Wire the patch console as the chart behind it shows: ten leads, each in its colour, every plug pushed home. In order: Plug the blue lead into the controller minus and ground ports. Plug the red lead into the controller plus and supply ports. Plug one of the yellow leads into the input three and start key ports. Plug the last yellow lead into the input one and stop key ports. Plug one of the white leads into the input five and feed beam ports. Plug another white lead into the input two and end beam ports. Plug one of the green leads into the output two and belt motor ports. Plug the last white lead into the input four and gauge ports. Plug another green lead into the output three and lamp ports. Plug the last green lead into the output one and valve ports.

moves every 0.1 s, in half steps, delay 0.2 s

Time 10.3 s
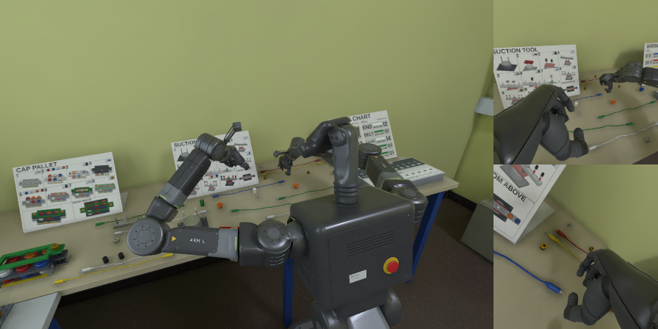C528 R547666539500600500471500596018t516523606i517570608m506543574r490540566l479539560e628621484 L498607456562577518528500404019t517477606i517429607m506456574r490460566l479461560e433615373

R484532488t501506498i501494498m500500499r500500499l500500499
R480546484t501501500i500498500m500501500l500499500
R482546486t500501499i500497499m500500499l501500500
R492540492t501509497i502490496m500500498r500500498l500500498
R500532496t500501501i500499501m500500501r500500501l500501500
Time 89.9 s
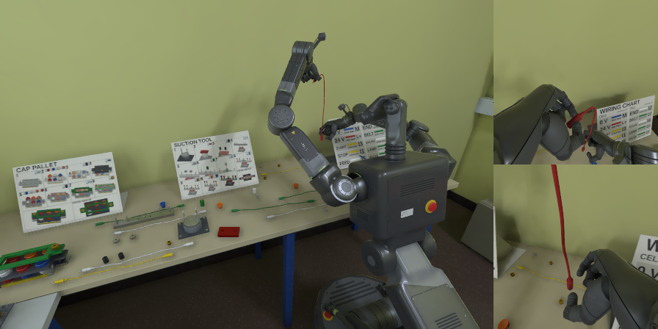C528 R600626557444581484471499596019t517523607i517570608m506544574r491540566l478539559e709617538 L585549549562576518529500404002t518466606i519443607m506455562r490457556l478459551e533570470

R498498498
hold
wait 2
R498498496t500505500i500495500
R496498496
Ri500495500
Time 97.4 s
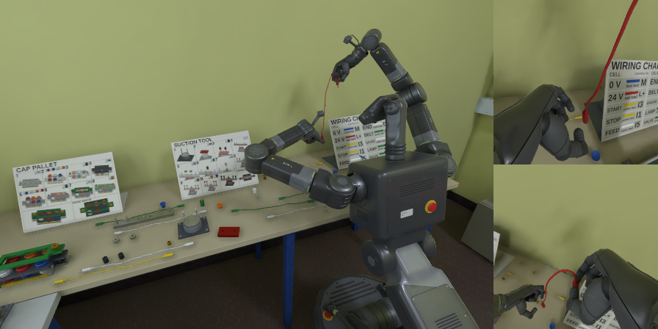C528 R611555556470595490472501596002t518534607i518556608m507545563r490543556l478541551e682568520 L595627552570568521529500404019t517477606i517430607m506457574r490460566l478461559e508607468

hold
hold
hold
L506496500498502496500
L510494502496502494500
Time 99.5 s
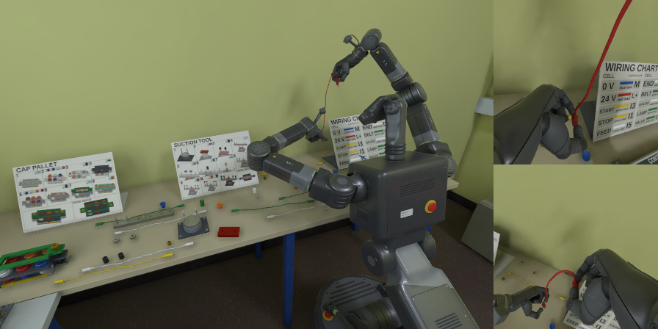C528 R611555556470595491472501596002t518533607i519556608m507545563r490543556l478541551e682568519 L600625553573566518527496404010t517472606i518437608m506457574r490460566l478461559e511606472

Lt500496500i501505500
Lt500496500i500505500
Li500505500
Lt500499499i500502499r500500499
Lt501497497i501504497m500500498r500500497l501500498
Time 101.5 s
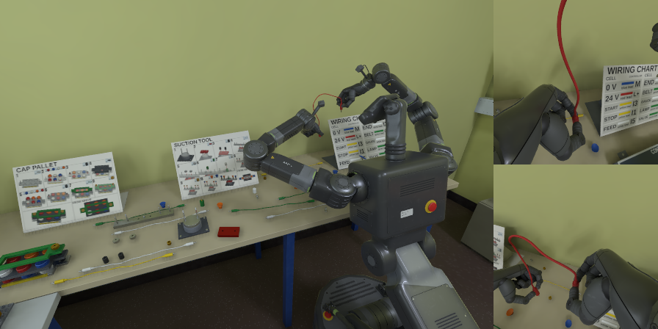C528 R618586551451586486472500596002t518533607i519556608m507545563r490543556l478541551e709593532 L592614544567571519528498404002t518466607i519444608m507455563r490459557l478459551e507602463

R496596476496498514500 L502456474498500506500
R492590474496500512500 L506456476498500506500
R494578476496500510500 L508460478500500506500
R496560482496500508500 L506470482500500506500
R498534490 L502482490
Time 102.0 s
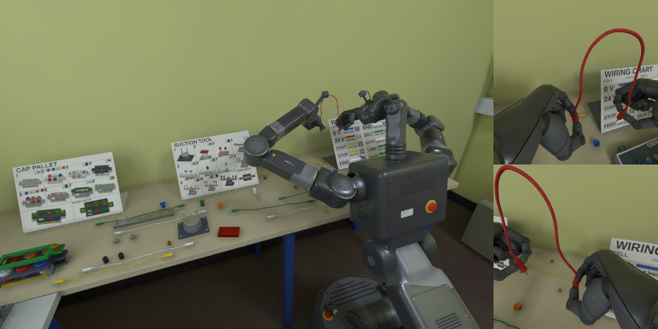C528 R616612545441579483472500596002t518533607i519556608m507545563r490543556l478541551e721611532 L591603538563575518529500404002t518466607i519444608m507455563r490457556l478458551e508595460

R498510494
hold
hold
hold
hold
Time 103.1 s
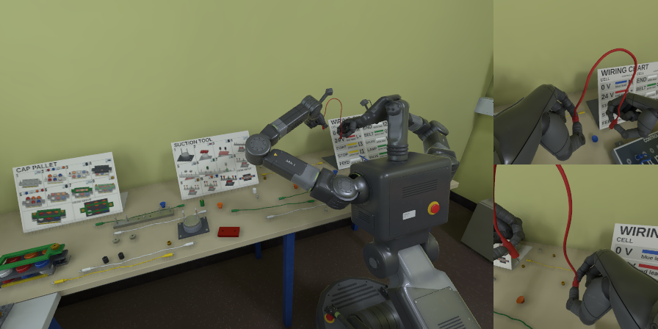C528 R618619539439577482473501596002t518533607i519556608m507545563r490543556l478541551e726616527 L594601533562576517527499404002t518466607i519444608m507455563r490457556l478458551e510593457

B441500482
R498500504500500500500 B445500483
B452500486
L498502506 B463500489
Lt499497498i501507496 B478500493
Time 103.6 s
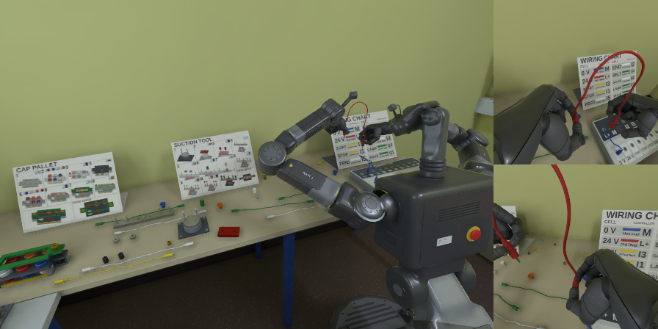C528 R634617510437577487479500598002t518533607i519556608m507545563r490543556l478541551e739616494 L609600505563577514521500402002t518466607i519444608m507455563r490457556l478458551e520593437

hold
hold
hold
hold
hold
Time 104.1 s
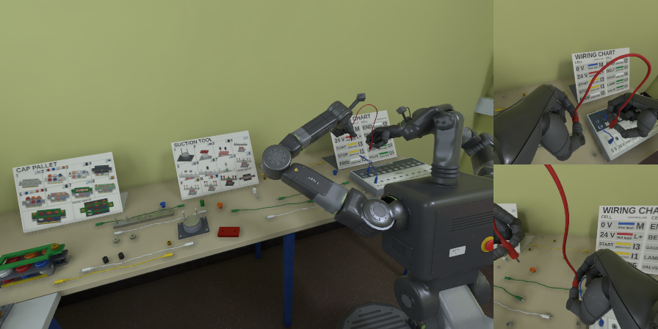C528 R637618504437577487481500598002t518533607i519556608m507545563r490543556l478541551e744616482 L613601499563576513520500402002t518466607i518444608m507455563r490457556l478458551e524593430

hold
hold
hold
hold
hold
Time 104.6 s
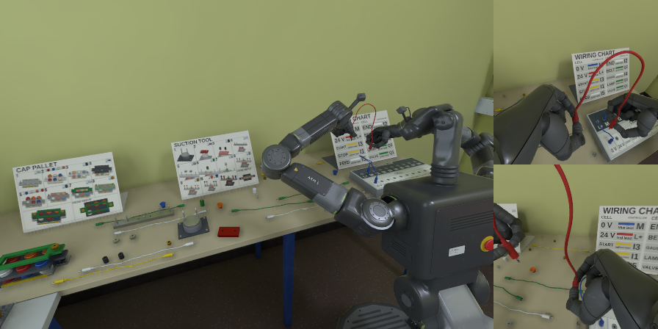C528 R637618503437577487480500598002t518533607i519556608m507545563r490543556l478541551e744616482 L613600498563576513520500402002t518466607i518444608m507455563r490457556l478458551e524593430

hold
hold
R520500504 L518508514500508502500
R542504512500502500500 L538522534502516504500
R566510520 L560534554502524506500
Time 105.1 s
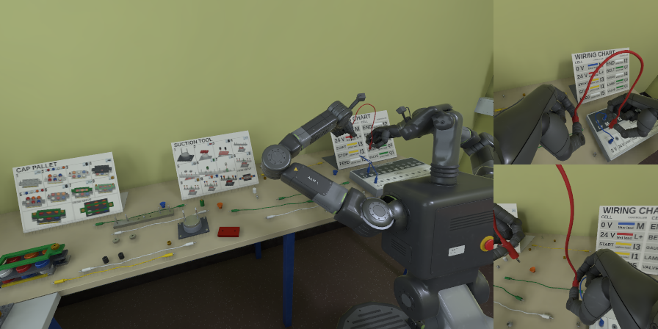C528 R637618503437577487480500598002t518533607i519556608m507545563r490543556l478541551e744616482 L613600498563577512519500402002t518466607i518444608m507455563r490457556l478458551e524593430

R578510523500502500500 L570540562504528508500
R584510523500504500500 L574544565504530508500e555514574
R582510523500504500500 L574544565504532506500
R580510521500504500500 L572542563504530506500
R580510523 L570546564504530506500
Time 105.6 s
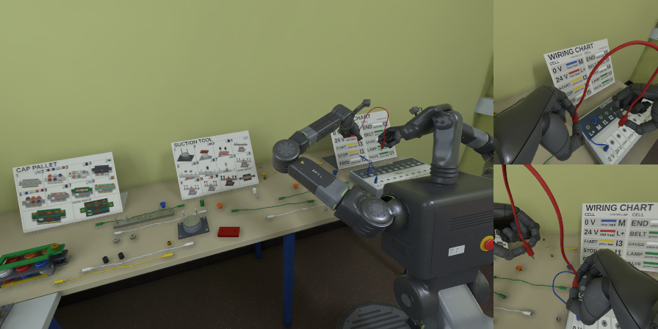C528 R656621509437577489483500599002t518533607i519556608m507545563r490543556l478541551e757621472 L630611513559580499495502400002t518466607i518444608m507455563r490457556l478458551e534596446

R580510523500502500500 L564556556504526506500
R580512523500504500500 L552568548502522506500
R578510523 L536576532502514504500e536540532
R578510523500504500500 L520580518502508500500e516540518
R578514521 L506582506502504500500
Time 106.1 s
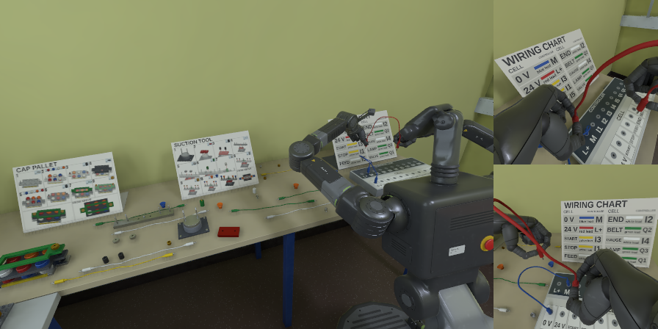C528 R678624515436576491486500599002t518533607i519556608m507545563r490543556l478541551e769624457 L646627528553584486471503404002t518466607i518444608m507455563r490457556l478458551e551605462

R574520519500504498500 L502582500
R562540518 L498582498
R548560514 L498578500
R526574508500502500500 L498562498t500495498i501506497e498528502
R510578502 L498546498e498518500
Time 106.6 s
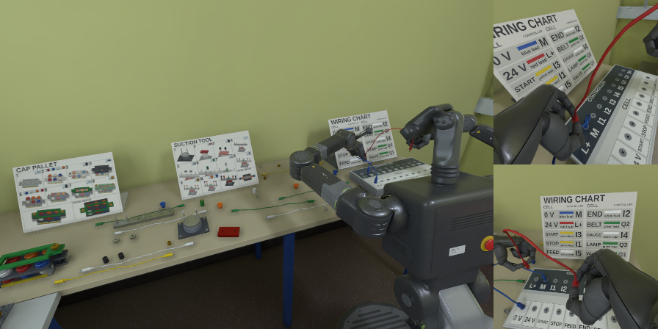C528 R698634521436577492488501599002t518533607i519556608m507545563r490543556l478541551e776624441 L649651529552584486468504405002t517466607i518444608m507455563r490457556l478458551e552619465

R500570496 L498530498
R498554496 L498524498
R498530498 L500512498
hold
hold
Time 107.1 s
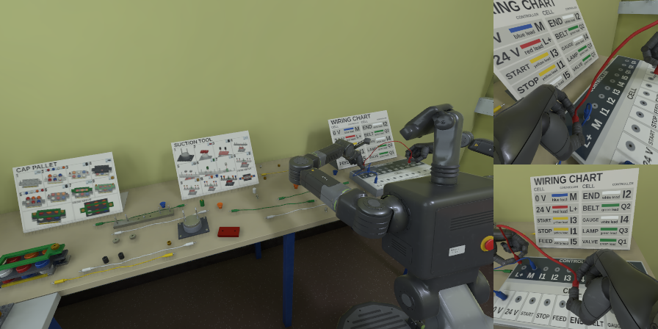C528 R699650522436577493489501599002t518533607i519556608m507545563r490543556l478541551e778624437 L648660529552584486468504405002t517466607i518444609m507455563r490457556l478458551e552622465

hold
hold
L498498498
R496496498 L496498498
hold
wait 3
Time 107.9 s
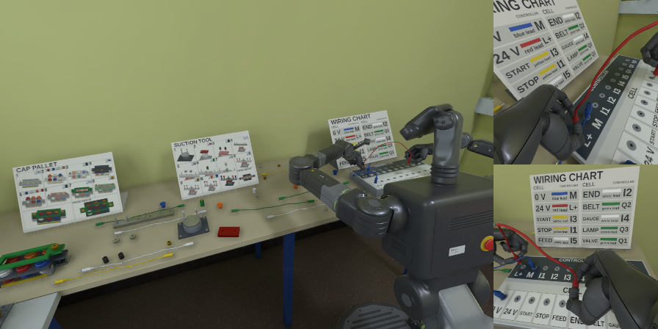C528 R699650522436577493489501599002t518533607i519556608m507545563r490543556l478541551e778625437 L648660529552584486468504405002t517466607i518444609m507455563r490457556l478458551e552622465

L498502496t501493497i502508496
L498508496502500498500t501492496
R498496498 L498510496i502509495
L498506498
L498502498
L500504498
L500504498
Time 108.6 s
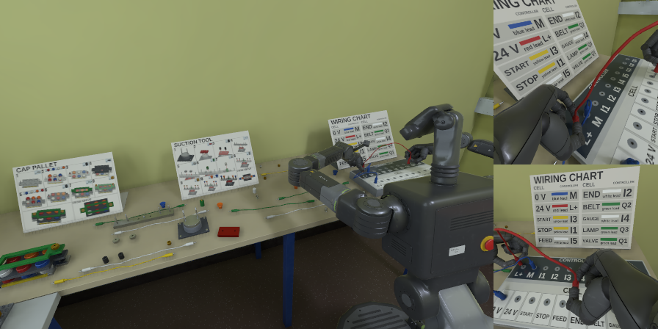C528 R699650522436577493489501599002t518533607i519556608m507545563r490543556l478541551e778625437 L648662529553584486468505405001t518466607i520444609m507455563r490457556l478458551e551624465

L500502498
L498500498
hold
hold
hold
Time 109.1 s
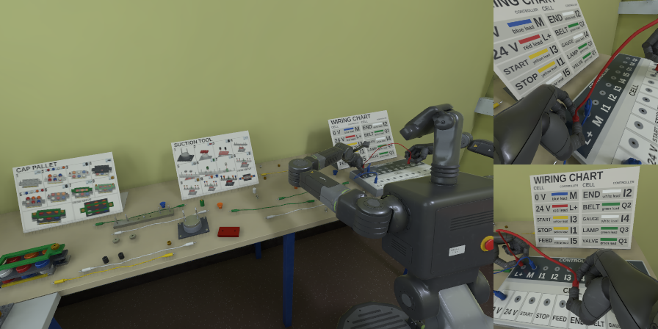C528 R699650522436577493489501599002t518533607i519556608m507545563r490543556l478541551e778625437 L648663529553584487468505405001t518466607i520444609m507455563r490457556l478458551e551625465

hold
hold
hold
hold
hold
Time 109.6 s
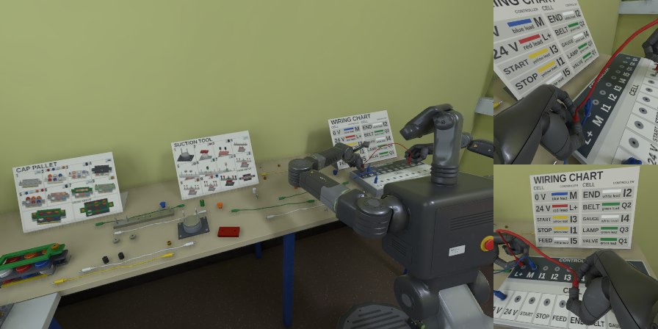C528 R699650522436577493489501599002t518533607i519556608m507545563r490543556l478541551e778625437 L648663529553584486468505405001t518466607i520444609m507455563r490457556l478458551e551625465

hold
hold
hold
L500500496
L500502496t501490495i501511494
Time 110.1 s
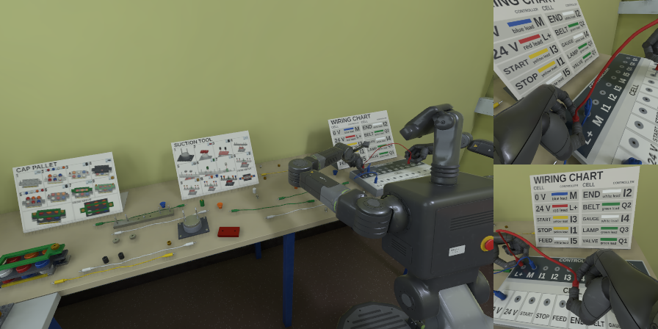C528 R699650522436577493489501599002t518533607i519556608m507545563r490543556l478541551e778625437 L648663529553584486468505405001t518466607i520444609m507455563r490457556l478458551e551625465

L498504498t501489494i501511493
L498504498
L498504498t501489495i500511493
L500506498
hold
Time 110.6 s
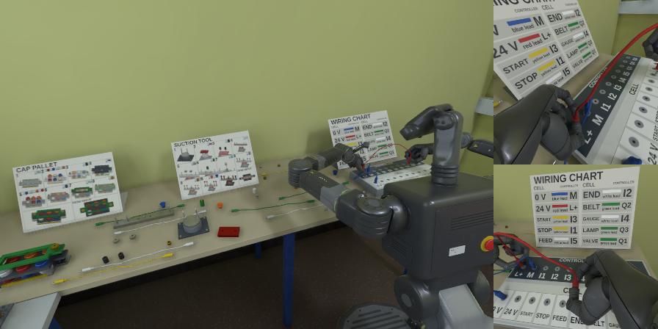C528 R699650522436577493489501599002t518533607i519556608m507545563r490543556l478541551e778625437 L648664529553584487468505405001t517466606i521444609m507455563r490457556l478458551e551625465

L498508498
L498510498
hold
hold
L498504498
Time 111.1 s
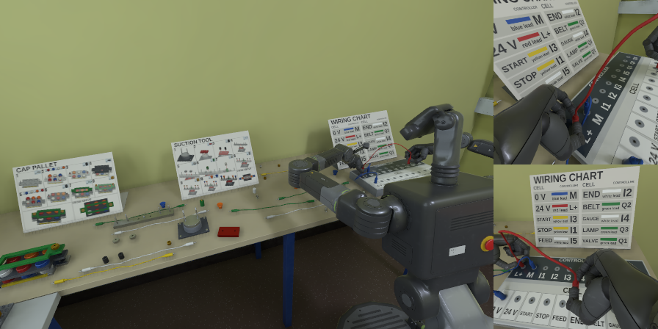C528 R699650522436577493489501599002t518533607i519556608m507545563r490543556l478541551e778625437 L648665529553584487468505405001t518466606i519444609m507455563r490457556l478458551e551626465

hold
hold
L498500498t501490495i502510494m500500501r500500501l500500501
L498496498t500495498i500504497m500501505r500502503l501501503
L498490498494500496500t500501500i499496499m500501506r500502505l501502507
L498482498490500490500t500503501i498493500m500502508r500502508l500502505
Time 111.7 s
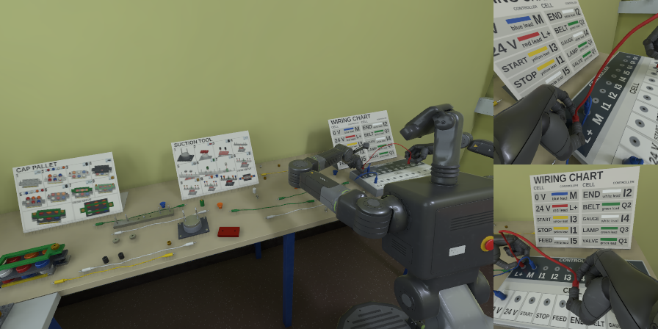C528 R699650522436577493489501599002t518533607i519556608m507545563r490543556l478541551e778625437 L648665529553584486468505405001t518466606i521444609m507455563r490457556l478458551e551626465

L498476498492500492500i498493499m500500507l500501503
L498478498t500502500r500500504l500500502
L500486498i499499500r500500502
hold
Ll501500501
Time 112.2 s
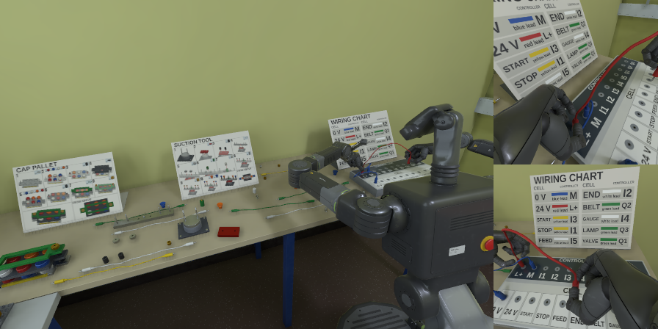C528 R699650522436577493489501599002t518533607i519556608m507545563r490543556l478541551e778625437 L648661529556581482468501405007t518469607i518436608m507457573r490460565l478461558e551626465

Li500501500
Lt500497500i500503500l501500501
Lt500495500i501505500
L498498498i501505500
Li501505500
Li500505500
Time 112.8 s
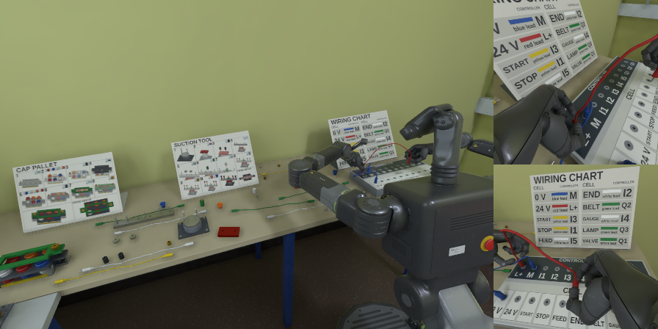C528 R699650522436577493489501599002t518533607i519556608m507545563r490543556l478541551e778625437 L648661529556581482468501405002t517466607i518440608m507456574r490460566l479461559e551626465

L498502498t500499500i500505500
L498506498t500498500i500505500
L498510498t500502500i500501499
L498514498498500500500t500497498i501505497m500500499r500500499l500500499
L498518498t501492496i502508495m500500497r500500497l500500497e504504502
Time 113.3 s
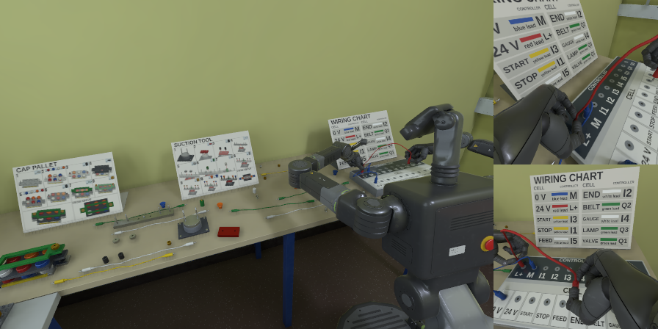C528 R699650522436577493489501599002t518533607i519556608m507545563r490543556l478541551e778625437 L648661529557581482468501405000t518464607i519446609m507456574r490460566l479461559e551626465

L498520496t500489495i502511494
L498524496m500500497r500500497
L498526496m500500497r500500497l501499498
L498528496m500500497l501499498
L500522496m500500497r500500497l501499498
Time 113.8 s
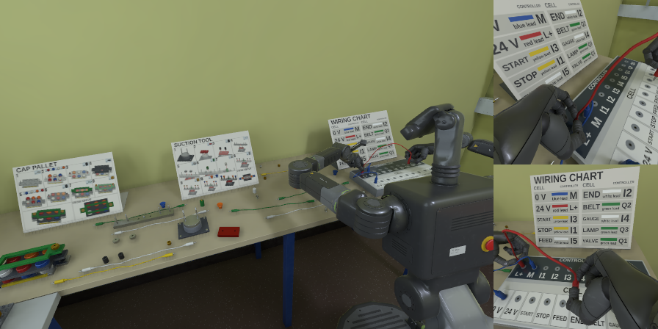C528 R699650522436577493489501599002t518533607i519556608m507545563r490543556l478541551e778624437 L648663529557580482469501405000t520464606i521446608m507456570r490460563l479460556e551626465

L498524496m500500497r500499497l500500498
hold
Lm500500497r500499497l500500498
hold
L498522496t499490496i500510495
R498496498 L498520496t499494497i500506496m500500501r500500501l500500501
R494496498 L500516496t498501500i498497499m500500506r500499504l500501504
R492496496 L500510496t497507501i497490500r500501505l501502505
R490498496 L498504496t497508503i497488502m500500506l500501506
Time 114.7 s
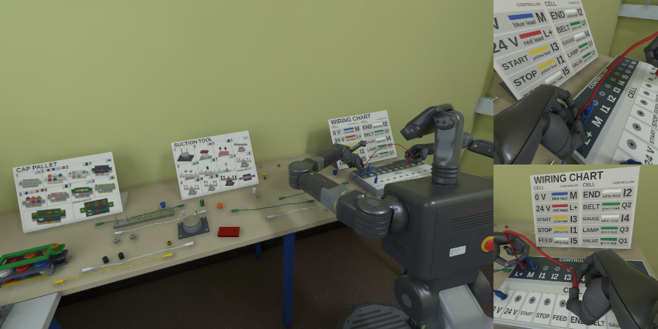C528 R699650522436577493489501599002t518533607i519556608m507545563r490543556l478541551e777625437 L648663530557580482469501405000t520464605i521446607m507456564r490459557l479459552e552627465

R490498494 L496496496t497509504i497487503m499500506r500500502
R490496494 L496490496t497508503i499495501r500500502l500500502
R490494492 L490478500t499501500i499500500r500500502l501500501
R486496492 L480474502t500499499i500502499r500500502
R470498488502500498500 L470462506r500500502
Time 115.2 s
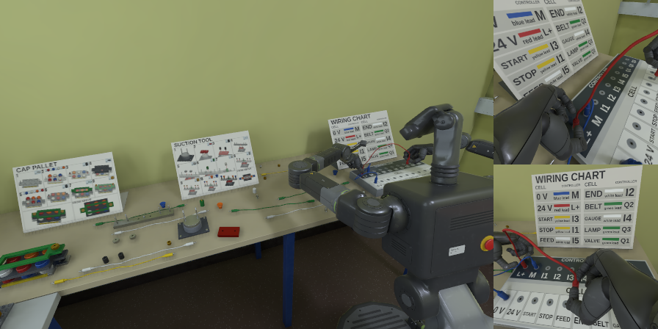C528 R697650521436577493489501599002t518533607i519556608m507545563r490543556l478541551e777625438 L648663529556580481468500405013t517473607i517433608m506457574r490459563l478461559e551627465

R450498482502500496500 L464450508r500500502
R432496474504500494500 L462430510e490470494
R420494471504500492500e482508546 L468416508e494460494
R416494469504500492500 L480400502e502452498
R416496469504498492500 L488394492e504450496
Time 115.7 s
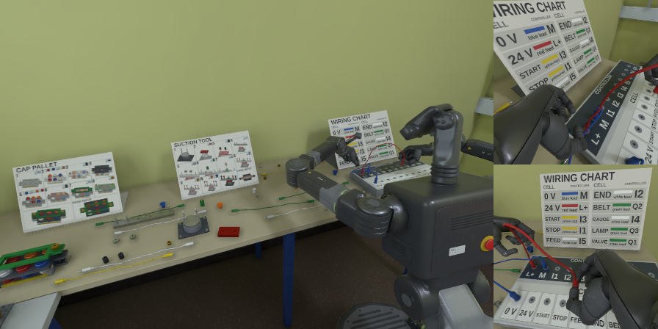C528 R687650518438578494489499599002t518533607i519556608m507545563r490543556l478541551e776626442 L641652532557580482469500405012t517472606i517434608m506457574r490460566l479461559e548622463

R416504469504498494500 L488400470500492498500e486448484
R424508471504500494500 L482414446500482496500e462446464
R448518478 L471446420500472496500
R474524488502500498500 L465466402500466494500
R492534494 L463486392498464494500
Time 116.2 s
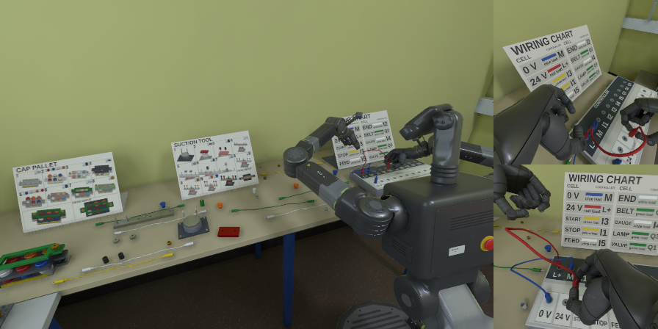C528 R666651511443582496489497599002t518533607i519556608m507545563r490543556l478541551e768629458 L636627527559580485475501403012t517472606i517434608m506457574r490460566l479461559e544609459

R498534498 L465490394498464494500
R500530498 L471494410498470496500
R500522498 L477494428498476496500e474480454
R500512498 L486496460
L494498486
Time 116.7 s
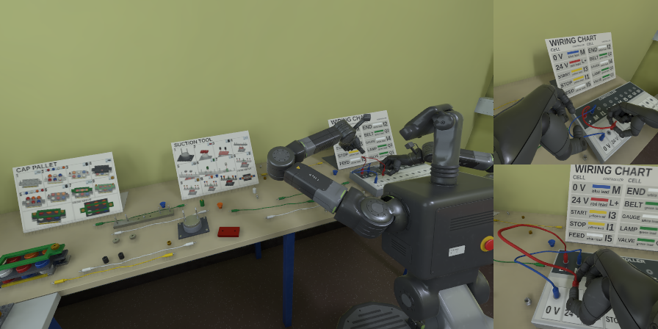C528 R663658510444583497489496599002t518533607i519556608m507545563r490543556l478541551e766633460 L628622502564576504505501400012t517472606i517434608m506457574r490460566l479461559e528600441

L500502498498500500500
hold
hold
hold
hold
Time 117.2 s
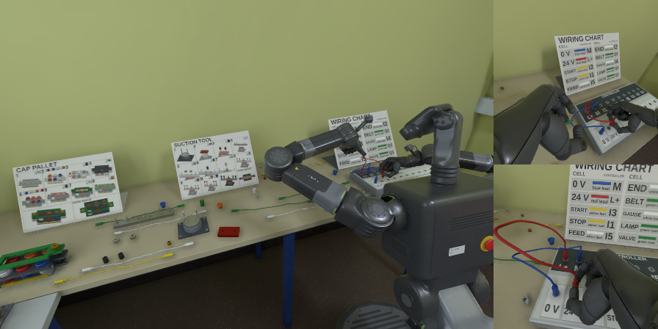C528 R663660510444583497489496599002t518533607i519556608m507545563r490543556l478541551e766633459 L626622498565576507511500401012t517472606i517434608m506457574r490460566l479461559e526599437

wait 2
R500500498
hold
R500498498
hold
R500498498t500506497i502492495
R500504498
R498506498
R498506498
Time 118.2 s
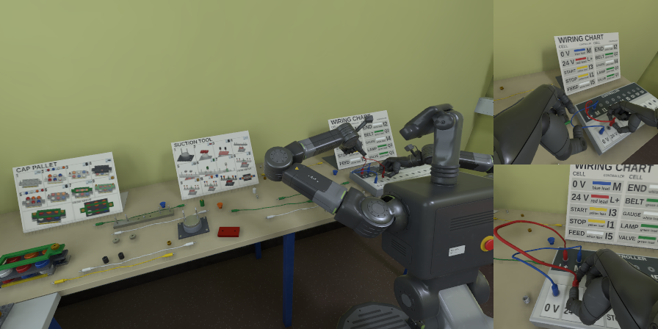C528 R663660510444583497489496599002t518533607i519556608m507545563r490543556l478541551e767633459 L626622498565576507511500401012t517472606i517434608m506457574r490460566l479461559e526599438

R500504498
R500504498
R500504498
R498504498
hold
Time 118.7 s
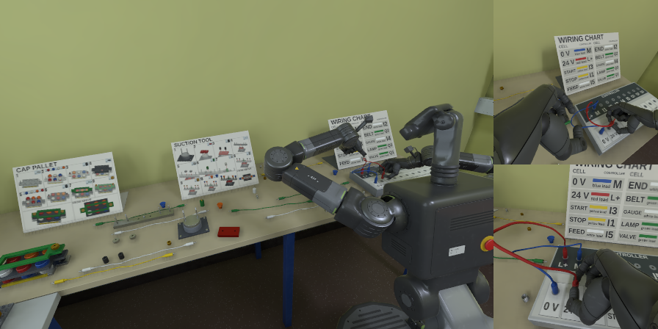C528 R663662510444583497489496599002t518533607i520556608m507545563r490543556l478541551e767634459 L626622498565576507511500401012t517472606i517434608m506457574r490460566l479461559e526599438

hold
R500500498
hold
hold
hold
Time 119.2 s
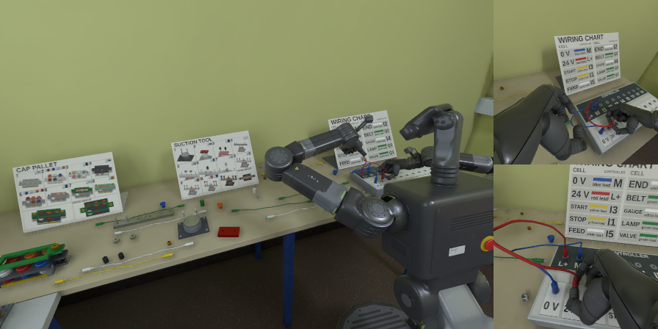C528 R663663509444583497489496599002t518533607i520556608m507545563r490543556l478541551e767634459 L626622498565576507511500401012t517472606i517434608m506457574r490460566l479461559e526599438

Rt501507497i501491494
R498500498t501509496i501489493
R498502498
R498504498
R500504500t501509496
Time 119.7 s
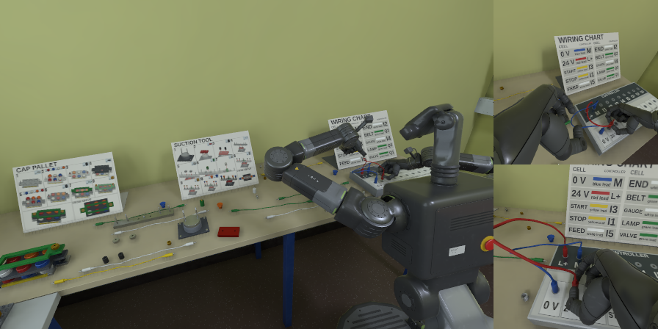C528 R663663509444583497489496599001t518533607i522555608m507545563r490543556l478541551e767634459 L626622498565576507511500401012t517472606i517434608m506457574r490460566l479461559e526599438

R500504502
R500506502
R498508500
R498508500
hold
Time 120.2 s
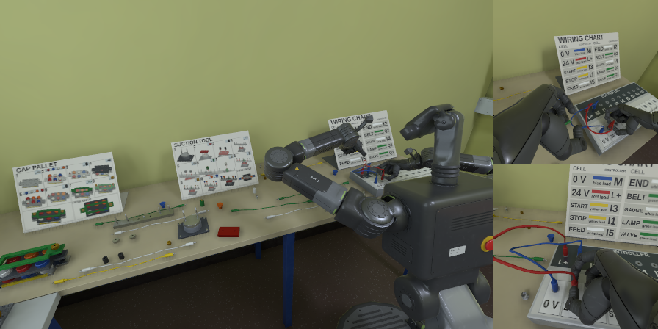C528 R663664509444583497489496599001t518534607i525554608m507545563r490543556l478541551e767634459 L626622498565576507511500401012t517472606i517434608m506457574r490460566l479461559e526599438

Rt502509496i497490492
hold
hold
Ri502490494
hold
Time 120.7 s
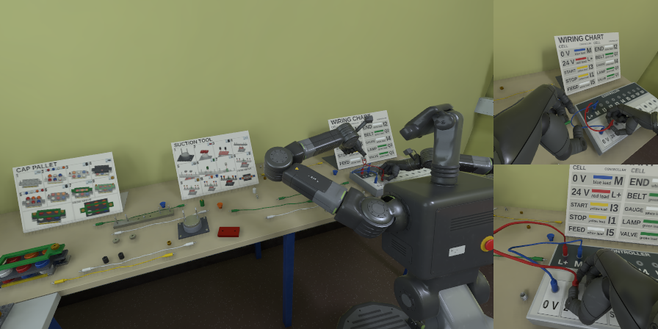C528 R663665510444583497489496599002t520533607i519555607m507545563r490543556l478541551e767635459 L626622498565576507511500401012t517472606i517434608m506457574r490460566l479461559e526599438

R500502496
hold
R500502496498500500500
hold
hold
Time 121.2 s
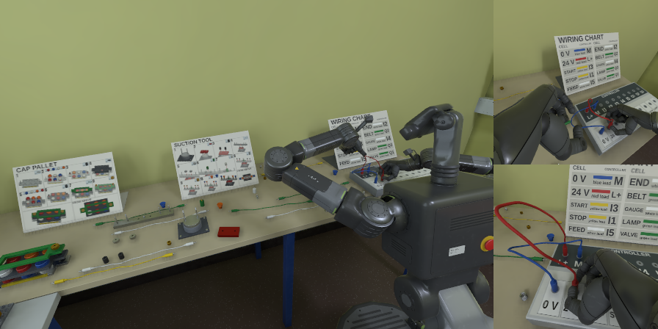C528 R663665510444583497489496599002t520533607i519555607m507545563r490543556l478541551e767635459 L626622498565576507511500401012t517472606i517434608m506457574r490460566l479461559e526599438

R500500496t500509496i502492496
R500496496t500504498i501496498
R500490496494500502500t500499500i499500500
R498482496492500506500i499501500
R500474496494502504500t500498500i499502500
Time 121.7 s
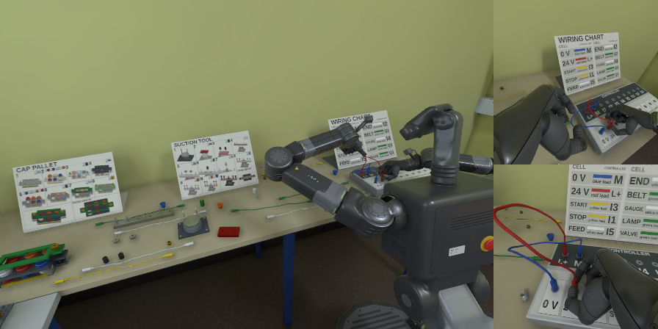C528 R663665509444583496489497599002t520533607i520556608m507545563r490543556l478541551e767635459 L626622498565576507511500401012t517472606i517434608m506457574r490460566l479461559e526599438

R500476496t501497500i500502499
R500486496t500497500i499504500m500500501r500500501l500500501
R498494498t499500499i500505500m500499505r500498503l500500503
Rt498501499m500500506r500497504l500499503
Rt498502499i500502500m500500506r500498506l501498505
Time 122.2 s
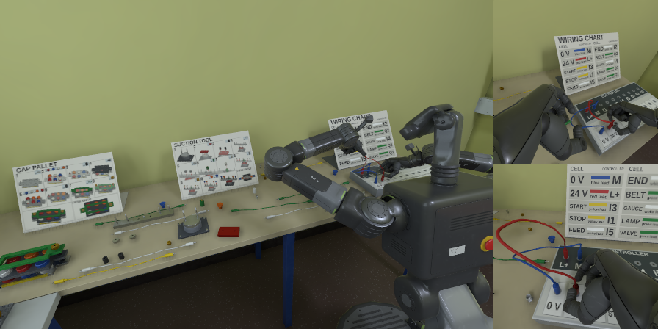C528 R663661509442581493490501599008t520529607i518559607m507545563r490543557l478541552e767633459 L626622498565576507511500401012t517472606i517434608m506457574r490460566l479461559e526599438

Rt498501500m500500506r500500504l501499503
R500498498t499503500i500498500m500499506r500500506l501499505
R500498498500498502500t499505500i500495500
hold
Rt500503500i501495500
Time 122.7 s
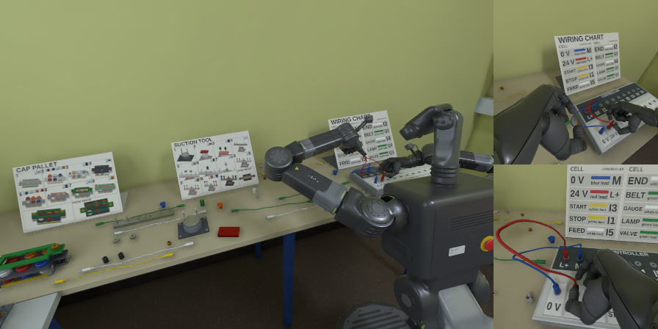C528 R663661509442581493489501599005t518532606i518561608m507544574r490540564l479539558e767633459 L626622498565576507511500401012t517472606i517434608m506457574r490460566l479461559e526599438

R500500498t500502500i501495500
R500502498i500495500
R500506498t500502500i500495500
R500510498t500500499i500499499m500500499
R500514498t500504497i501495497m500500497r500500498l500500498
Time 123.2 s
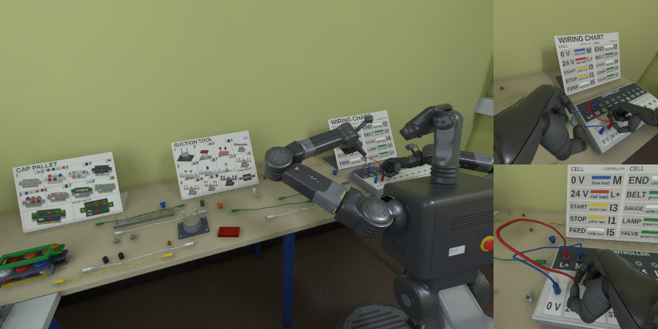C528 R663661509441581493489501599000t518536607i519555608m507544575r490540566l479539560e767633458 L626622498565576507511500401012t517472606i517434608m506457574r490460566l479461559e526599438

R500516498t500509495i502491494r500500497
R500518498t500511495i502490495m500500497l501500497
R500522498m500500497r500500497
R500524498m500500497r500500497l501501497
R498520496m500500497
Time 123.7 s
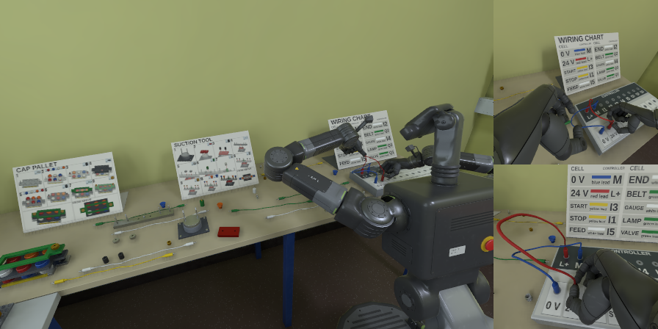C528 R663662509441580493489500599000t519535605i519554607m507544571r490540563l479539557e767634458 L626622497565576507511500401012t517472606i517434608m506457574r490460566l479461559e526599438

R500522496m500500497r500500497l500500498
Rm500500497l500500498
R500522496m500500497r500501497l500500498
hold
Rm500500497r500501498l500501498
Rt499508497i501492497m500500498l500501499 L500496500
R500518496t500503499i501497499m500500501r500499500l500500501 L498492500
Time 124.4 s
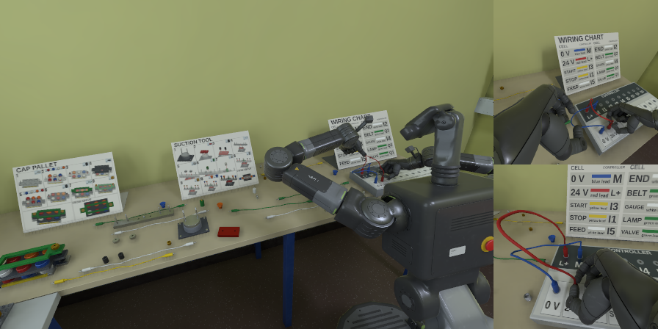C528 R663663509441580494489499599000t519535605i519554607m507544565r490541558l479540552e767634458 L626622497565576507511500401012t517472606i517434608m506457574r490460566l479461559e526599438

R500516496t500499500i500501500r500500501 L494488500
R500510496t500498500r500500501l500499501 L492484500500498500500
R500502496t499497501i499502501 L490482498
R500496496t499496501i499503501 L490482498
R502490496t499493503i499509502m500500501r500500501l501500501 L490480498502498500500
